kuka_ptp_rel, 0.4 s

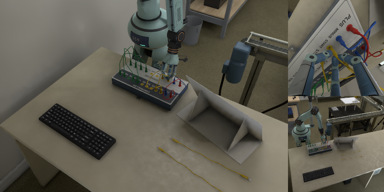R joints -57 41 128 69 -21 -30, 281 332 91, 37 7 -93, 89 26 37, 4, tips 0 -19 148, 2 7 143, -3 -1 141. Torso joints 311. Base. Camera 1338 882 1147, -58 -39 -71, -56 83 0

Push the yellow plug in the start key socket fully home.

PTP_REL {A1 -2.05, A2 1.23, A3 3.30, A4 -12.06, A5 -7.63, A6 14.74}
GRIP(8.4)
SET_middle({middle_x -0.3, middle_y 0.6, middle_z 1.0})
